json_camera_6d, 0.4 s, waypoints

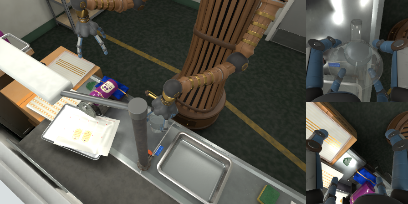R -384 -360 1240, -1 54 84, 83 47 -30, 195, tips 0 -110 179, 109 0 179, 0 109 179, -109 0 179. L 35 88 1091, -18 52 83, -21 -85 48, 114, tips 0 69 179, 69 0 179, 0 -65 179, -64 0 179. Camera 1850, 1 -54 -84
{"right": {"position": [-0.384, -0.360, 1.240], "rotation": [0.555, -0.699, 0.452, 0.832, 0.469, -0.296], "gripper": 0.195, "thumb": [0.000, -0.110, 0.179], "index": [0.109, 0.000, 0.179], "middle": [0.000, 0.109, 0.179], "ring": [-0.109, 0.000, 0.179]}, "left": {"position": [0.035, 0.088, 1.091], "rotation": [-0.960, 0.091, -0.265, -0.214, -0.849, 0.484], "gripper": 0.114, "thumb": [0.000, 0.069, 0.179], "index": [0.069, 0.000, 0.179], "middle": [0.000, -0.065, 0.179], "ring": [-0.064, 0.000, 0.179]}}

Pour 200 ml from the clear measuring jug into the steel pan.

{"right": {"position": [-0.383, -0.360, 1.240], "rotation": [0.555, -0.698, 0.453, 0.832, 0.470, -0.295], "gripper": 0.195, "thumb": [0.000, -0.110, 0.179], "index": [0.109, 0.000, 0.179], "middle": [0.000, 0.109, 0.179], "ring": [-0.109, 0.000, 0.179]}, "left": {"position": [0.035, 0.088, 1.091], "rotation": [-0.960, 0.091, -0.265, -0.214, -0.849, 0.483], "gripper": 0.094, "thumb": [0.000, 0.058, 0.177], "index": [0.057, 0.000, 0.177], "middle": [0.000, -0.049, 0.176], "ring": [-0.049, 0.000, 0.176]}}
